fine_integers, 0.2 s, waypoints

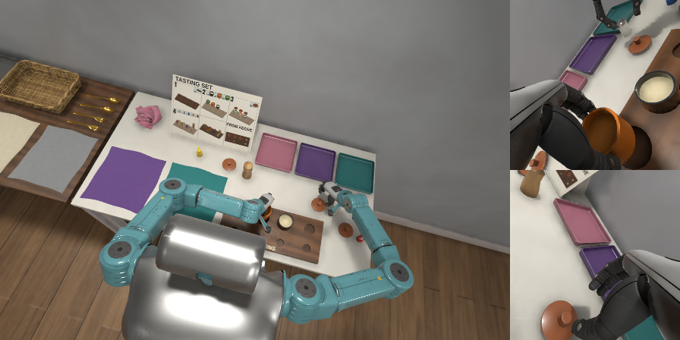R 507 -382 926, 0 0 -100, 90 43 0, 48, tips 15 16 125, 21 78 125, 4 81 126. L 394 -124 929, 0 1 -100, -91 41 1, 60, tips 15 -9 124, 21 -85 125, 4 -83 125. Base. Camera -17 -52 2051, 46 0 -89, 18 -98 10
50669,-38168,92639,16683,26585,59,4827,1548,1605,12452,2117,7800,12537,405,8064,12566,39362,-12355,92928,-17010,26377,174,6016,1520,-907,12430,2075,-8497,12503,364,-8349,12502,0,0,0

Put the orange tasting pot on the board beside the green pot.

50721,-38386,90539,16809,26510,50,5014,1553,1417,12453,2116,7891,12542,405,7931,12515,39197,-12633,90128,-16933,26459,109,4526,1630,-2898,12229,2021,-7139,12413,398,-7716,12403,2,0,0
